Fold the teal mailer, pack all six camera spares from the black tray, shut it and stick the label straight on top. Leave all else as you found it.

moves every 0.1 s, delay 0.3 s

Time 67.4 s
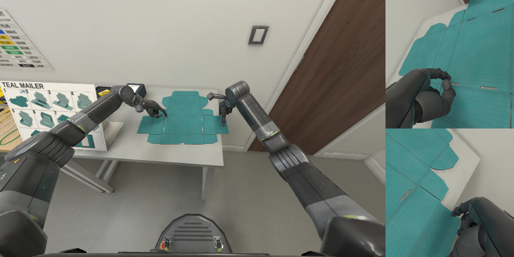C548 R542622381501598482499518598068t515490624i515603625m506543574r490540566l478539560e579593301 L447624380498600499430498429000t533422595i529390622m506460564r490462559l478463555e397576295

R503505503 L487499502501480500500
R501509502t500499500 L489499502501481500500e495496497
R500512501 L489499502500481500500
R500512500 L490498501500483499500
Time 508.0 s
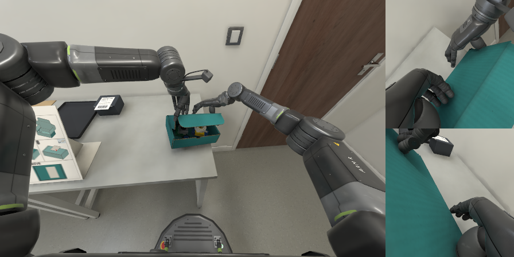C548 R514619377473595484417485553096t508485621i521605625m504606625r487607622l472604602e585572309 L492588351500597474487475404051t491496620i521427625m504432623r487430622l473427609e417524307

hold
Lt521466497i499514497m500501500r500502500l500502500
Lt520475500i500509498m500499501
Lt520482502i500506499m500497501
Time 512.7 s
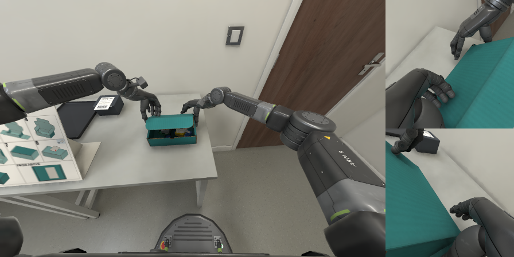C548 R496619377473596490430488571096t520494625i521605625m504606625r488607622l472604602e580568311 L457597357514596475461482410050t508493624i522428625m504427625r487431622l473429609e386540290

R498502489t506501500 L497501499i500491500m500495500
R498501491t504499500 L498500499t504498501i500494500m500495500
Rt503498499 Lt504497501i500500501m500498500
Rt501498499 L500500498500500500500i500502500
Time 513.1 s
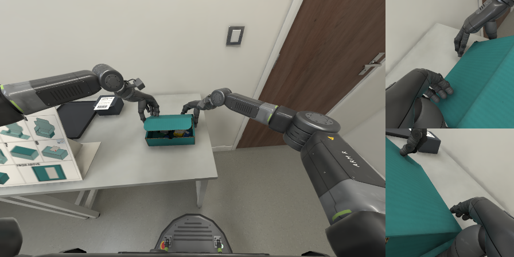C548 R496620374473596491431487571094t522496626i521605625m504606625r488607622l472604602e583568309 L454599356513595473461480410061t514493624i521416625m504417625r487417622l472414610e386541289

Rt500498499
Rt500498500
Rt498498500 L501499499t502501500i500497500m500497500r500496500l500497499
Rt498498499i500502499 L499499499t502502500
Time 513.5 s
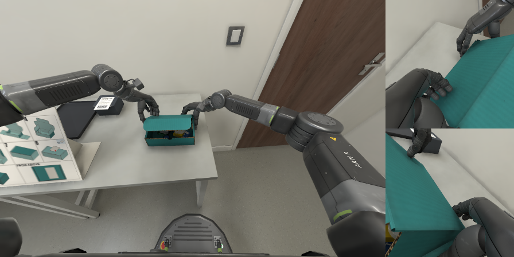C548 R496620373473596491431487571096t522492624i521605624m504606625r487607622l472604602e584568309 L453599356513595473461480410064t515493624i521413626m504414625r487414622l473412609e385541288

Rt497498499 L498499499t502503500i500496500m500496500r500496500l500496499
Rt496498499i501502499 L497499499t501507500i500495500m500495500r500495500l500495498
L496499499t500505500i500497500m500497500r500497500l500498499
Rt497499500 L494499499t498508500i500493500m500493500r500493500l500495498
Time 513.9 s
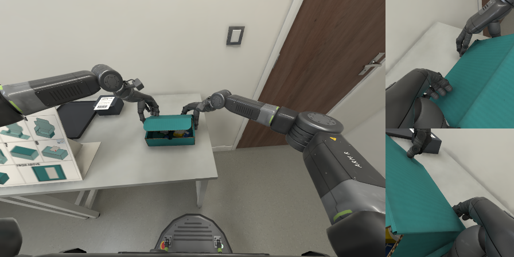C548 R496620372472596491432487572096t520490624i521605624m504606625r487607622l472604602e584568309 L453599356513595473461480410066t516493624i521412625m504412625r487411622l473410609e385541288

L494499499t498503500i500496500m500497500r500497500l499496498
Ri501504499 L494499499t498506500i500492500m500494500r500494500l499493497
L495499498m500496500
L497499498i499496500
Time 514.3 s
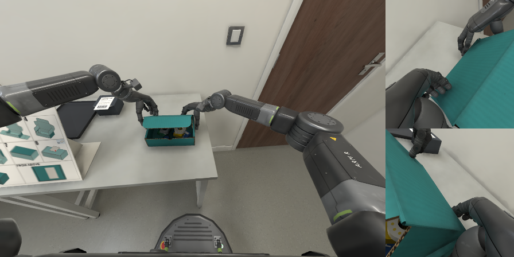C548 R495620372472596491432487572096t515488623i521604625m504606625r488607622l472604602e584568309 L451599356513595473461480410082t516502625i521405625m504405625r487405622l473406607e384542287

Ri499500500 L499499499i499501500
L500499499i500503500
Ri499498501
hold
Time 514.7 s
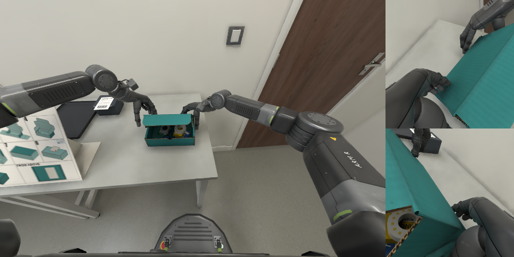C548 R496620372473596491431487572096t515488623i522607624m504606625r488607622l472604602e584568309 L449599356513595473461480410092t515506624i521398625m504401625r487400622l472401605e383542286

Li500502501
hold
hold
hold
L502499499i500503500
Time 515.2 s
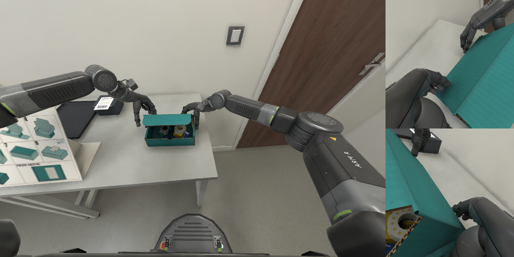C548 R496620372473596491432487572096t515488623i521606624m504606625r487607622l472604602e584568309 L449599356513595473461480410091t515506624i521400625m504401625r487400622l472401605e383542286

hold
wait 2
L501502496
L501506494
L501509492e498500498
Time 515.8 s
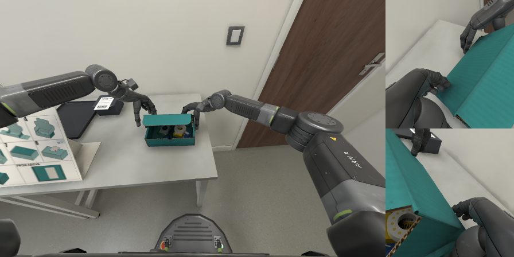C548 R496620372473596491432487572096t515488623i521606624m504606625r488607622l472604602e584568309 L449599356513595473461480410090t515506624i521401625m504401625r487400622l472401605e383542286

L501511491
L501511491
L501512492i500501501m500501501
L501512492
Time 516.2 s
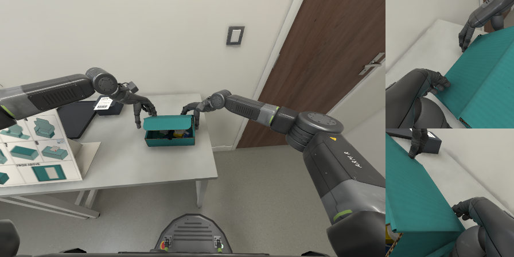C548 R496620372473596491431487572096t515488623i521606624m504606625r488607622l472604602e584568309 L449601354514596474461481410091t515506624i521401625m504400625r487400622l472401605e382542285

L501512493i500499500
L501511493m500501501
L501510494
L501508495
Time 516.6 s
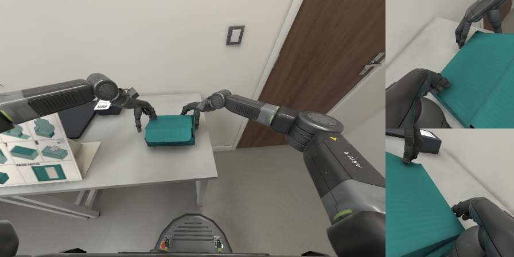C548 R496620372473596491432487572096t515488623i521606624m504606625r487607622l472604602e584568309 L449604352514596475461482410090t515506624i521402626m504400625r487400622l472401605e382543284

hold
L501502498
L501499499
L501495500
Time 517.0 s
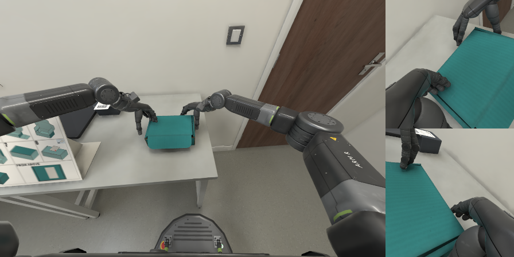C548 R496620372473596491432487572096t515488623i521606624m504606625r488607622l472604602e584568309 L450607351514596474461481410091t515506624i521401626m504400625r487400622l472401605e381544284

L500491502
L500488504
L500488506
L501488507
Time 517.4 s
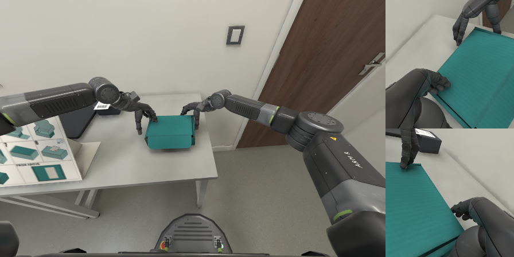C548 R496620372473596491431487572096t515488623i521606624m504606625r488607622l472604602e584568309 L449605351513596474461480410090t515506624i521401626m504401626r487400622l472401605e382544284

L501489507
L501490507
L501491507
L501493505
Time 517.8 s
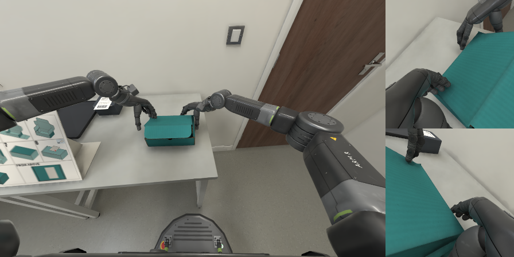C548 R496620372473596491432487572096t515488623i521606624m504606625r488607622l472604602e584568309 L449602354513595473461480410090t515506624i521401626m504401626r487400622l472401605e382543285

L501495504
L501497502
hold
hold
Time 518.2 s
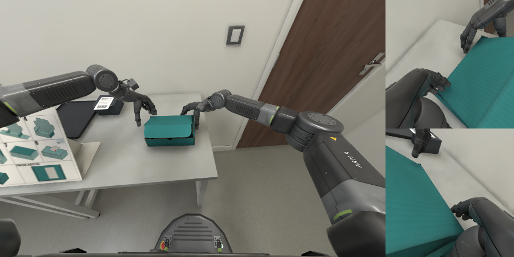C548 R496620372473596491432487572096t515488623i521606624m504606625r488607622l472604602e584568309 L449599357513595473461480410090t515506624i521401626m504401626r487400622l472401605e384542287

hold
R502498500500498500500 L501490496501499501500t500498500i500501500r500501500l500501500
R503498501501494500500 L501481494502497502500t500491502i500504501m500502500r500504500l500503501e498488495
R503498501501491500500 L501476491503496502500t500496500i500503500m500504500l500501501
R503498501500489500500 L503479489503496503500t500493501i500504501m500502500r500504500l500503502
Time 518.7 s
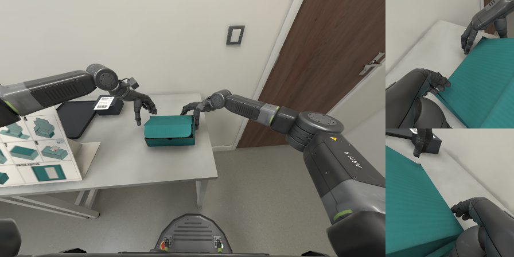C548 R496620372473596491431487572096t515488623i521606624m504606625r488607622l472604602e584568309 L449599357513595473461480410090t515506625i521401626m504401626r487400622l472401605e384542287

R503497502500488500500 L508483487503495503500t500504499i500499500r500501500
R503497502500488500500 L514487487503495503500t500500499i500502499m500504499r500504500l500501501
R504498502501488500500 L521491485503494503500i500501499r500504500l500503501
R504498502501489500500 L527492485504494504500i500502499m500505499r500504500l500504502
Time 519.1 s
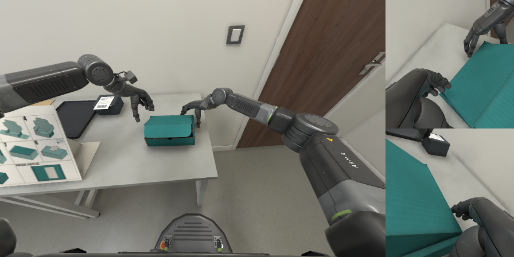C548 R497619373474596488423487562096t515488623i521606624m504606625r488607622l472604602e582570309 L450590354511597477467482407079t515499626i521405626m504404626r487405622l472404606e383537284

R504498501500491500500 L531495486504494504500t500496500i500505500m500505500r500503500l500503501
R502498500500493500500 L534497489504494504500t500496500m500505501r500504500l500502501
L537501492504494504500t500496500i500505500e524486520
L540502494504494504500t500496500i500503500m500502500e530485523
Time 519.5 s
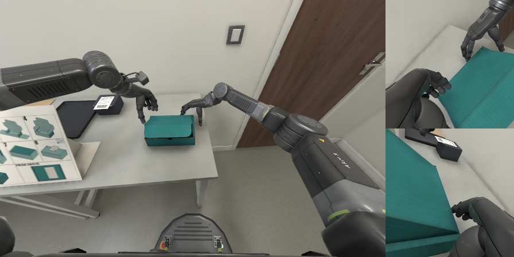C548 R498619374477596484413487548096t515488623i521606624m504606625r488607622l472604602e576571311 L460587348508598484477486404075t515499624i521408625m504410625r487409622l472409609e386532286

L538503495504494504500t500493500i500504500m500502499
L534504496503495503500t500499500i500502500m500502500r500502500l500501500
R501498500 L527506496503496502500t500500499m500501500r500504500l500503500
L521509497502497501500t500491500i500506500m500503500
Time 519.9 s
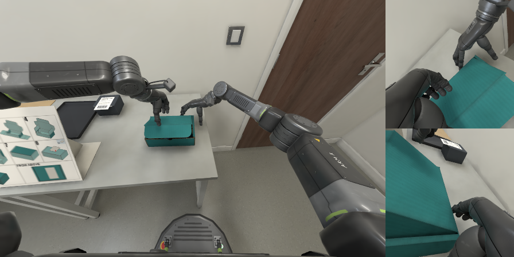C548 R498619374477596484412487545096t515488623i521606624m504606625r488607622l472604602e574572311 L474589347504599490486490402065t515493625i521414625m504414625r487412622l472411609e396527295

L516512496501498501500t500498500i500502500m500502500r500502500
L513513497501499501500t500493500i500504500m500502500
L510513497501499501500t500502500i500499500
L507511497t500502500
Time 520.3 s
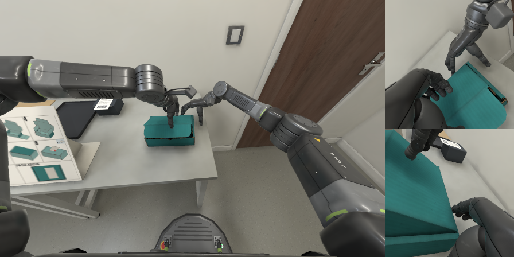C548 R498619375477596484412487545096t515488623i521606624m504606625r488607622l472604602e574572311 L482591346502600493490493401057t515488624i521418625m504416625r487416622l473414609e403527299

L504506498i500498500
hold
hold
L500499499
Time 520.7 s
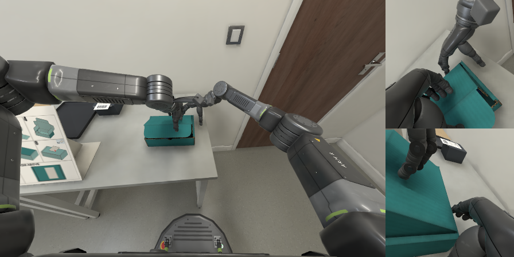C548 R498619375477596484412487545096t515488623i521606624m504606625r488607622l472604602e574572311 L486597345501600493491493401057t515489624i521417625m504417625r487416622l473414609e408529303

hold
hold
hold
L499499500
Le500497499
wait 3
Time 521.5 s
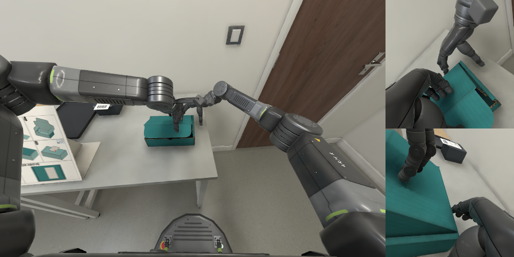C548 R498619375477596484412487545096t515488623i521606624m504606625r488607622l472604602e574572311 L486597345501600493491493401058t515489624i521417625m504417625r487416622l473414609e408529303

hold
L500500499502500500500
L500502499503500500500
L500503499504500500500
L501503500505500500500
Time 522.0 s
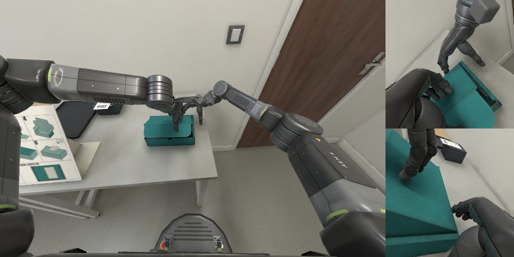C548 R498619375477596484412487545096t515488623i521606624m504606625r488607622l472604602e574571311 L486597345501600493491493401058t515489624i521417625m504417625r487416622l473414609e408528303

L501502500506500500500
L500502500506500501500
L500502500506500501500
L500502500507500500500
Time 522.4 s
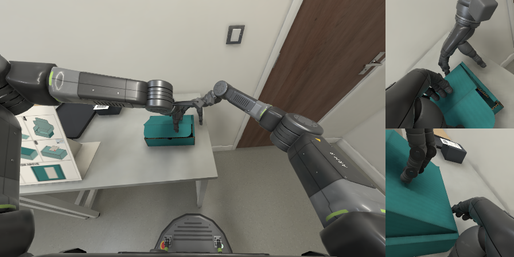C548 R498619375477596484412487545096t515488623i521606624m504606625r488607622l472604602e574571311 L486598346501600500491500400058t515490624i521417625m504417625r487416622l473414609e408529303

L500502500507500500500
L500502501507500500500
L500503502506500501500t500498500
L500503501506500500500t500497500
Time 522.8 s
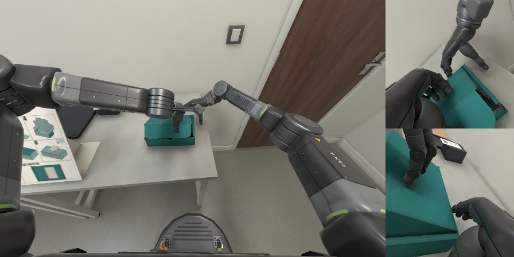C548 R498619375477596484412487545096t515488623i521606624m504606625r488607622l472604602e574571311 L486599346500600507491507401059t515491624i521417625m504417625r487416622l473414609e408530303

hold
L500500500
Lt500496500
Ri501500500
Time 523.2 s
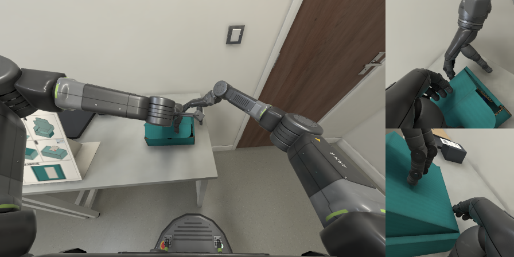C548 R498619375477596484412487545096t515488623i521606624m504606625r487607622l472604602e574571311 L486600347500599516491516402060t515491624i521417625m504417625r487416622l473414609e408532304

hold
L501499500501500500500t500495500
L500500500502500500500
L500501500503500501500
L499501500t501494500
L500501501502500500500
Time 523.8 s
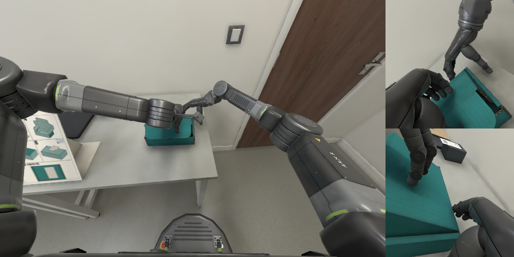C548 R498619375477596484412487545096t515488623i521606624m504606625r488607622l472604602e574571311 L486600348500599517491517402060t515491624i521417625m504417625r487416622l473414609e408532304

L499500503e501499500
L499500504
L500499505t500494500
L500500504
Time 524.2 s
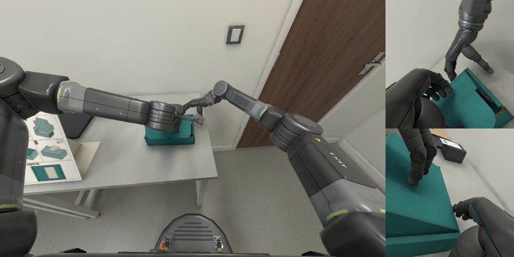C548 R498619375477596484412487545096t515488623i521606624m504606625r487607622l472604602e574571311 L486601348500598519491519402059t515491624i521417625m504417625r487416622l473414609e408532304

L500499504
Ri502498501 L499499504500500500500t499493500
L499499504
Ri502497501 L499500504t499492500
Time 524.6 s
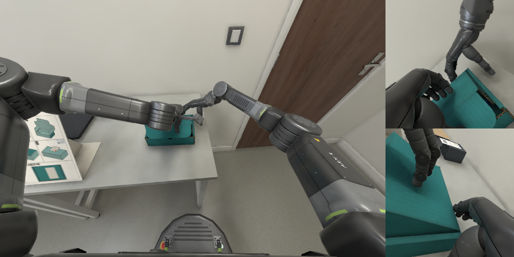C548 R498620375477596484412487546096t515488623i520607624m504606625r488607622l472604602e574572311 L485601350500598519491519402059t516491624i521417625m504417625r487416622l473414609e409532305

Ri502496501 L500500503499499500500
Ri502496501 L500500503
L500500502500500500500t498491500
Ri502496501 Lt499490500
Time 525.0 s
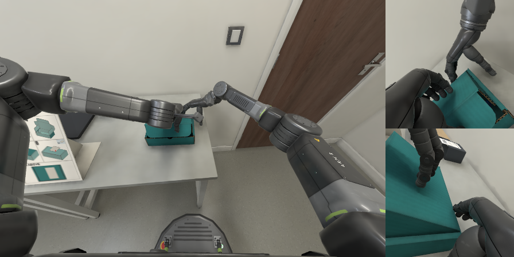C548 R498619375477596484412487546096t515488623i520607624m504606625r488607622l472604602e574572311 L485601351500598519491519402060t516492624i521417625m504417625r487416622l473414609e409533305

Ri502494502
Ri503492503
Ri503490503 Lt499490499
Ri503490503
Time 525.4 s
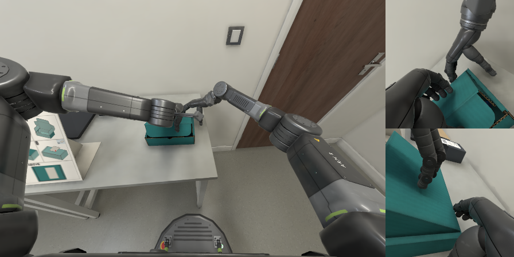C548 R498620375477596484412487546096t515488623i520607623m504606625r488607622l472604602e574572311 L485602352500598518492518402060t515491625i521417625m504417625r487416622l473414609e409533305

Ri502489503 L499499501t499490499
Ri502489503 L499499502
Ri502489503 L499500503
Ri502489503 L499501504
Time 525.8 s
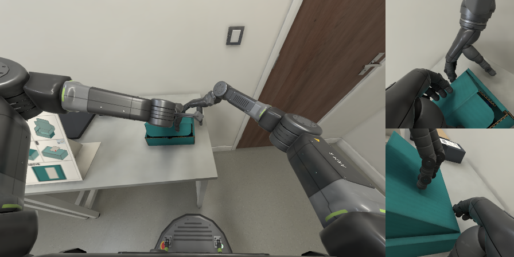C548 R498619375477596484412487546096t515488623i521604624m504606625r488607622l472604602e574572311 L486602352500598518491518402058t515490624i521417625m504417625r487416622l473414609e409533305

R501500497500498500500 L499501504500500500500
Ri503489502 L499502504498500500500
L500502503
L500504502t499491500
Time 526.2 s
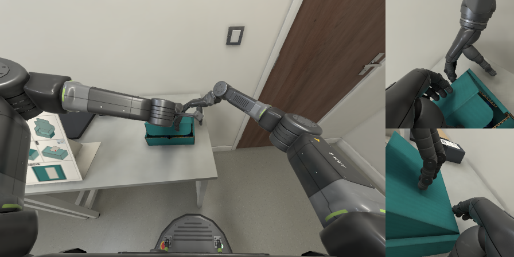C548 R498619375477596484412486546096t515488623i520602625m504606625r488607622l472604602e574572311 L485602352500598518491518402058t515490624i521417625m504417625r487416622l473414609e409533305

Ri502490502 L500505500
Ri502491502 L500507499501500500500
R501500496 L500507498502500500500
L500507498503500500500
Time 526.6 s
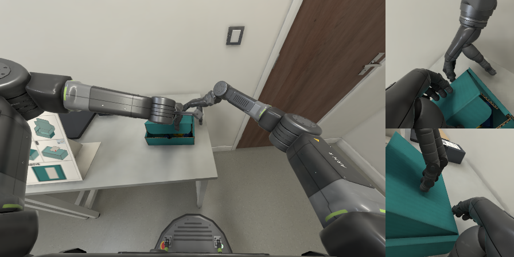C548 R498619375477596484412486546096t515488623i521600625m504606625r488607622l472604602e574572311 L485603353500599515491515402058t515489624i521417625m504417625r487416622l473414609e409534305

Ri503490502 L500507498503500500500
L500507498504500500500
L500506498505500501500t500492500
L500504498504500501500m500499500e503502502
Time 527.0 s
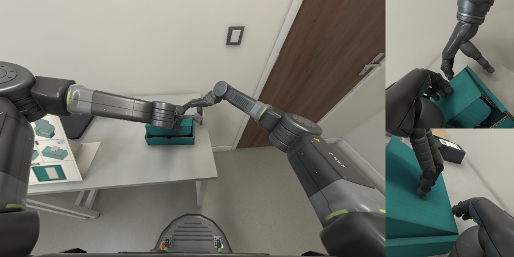C548 R498619375476596484412486546096t515488623i521600626m504606625r488607622l472604602e574572311 L485606352500598517491517402058t515489624i521417625m504417625r487416622l473414609e409536305

L500503499503500500500e502501501
hold
hold
hold
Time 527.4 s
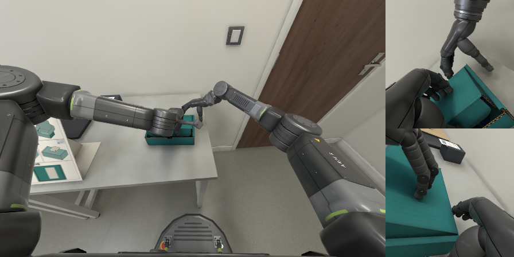C548 R498619375476596484412486546096t515488623i521599626m504606625r487607622l472604602e574572311 L485608352499598522491522403058t515489625i521417625m504417625r487416622l473414609e410537306

L500500499499500500500t500496500i500497500m500497500r500497500l500497500
L500500497498500500500
Ri502491502 L500500495497500500500t500501500i501492500m500493500r500494500l501498500
Ri502491502 L501500495496500500500t500498500i501496500m500498500r500498500l500499500
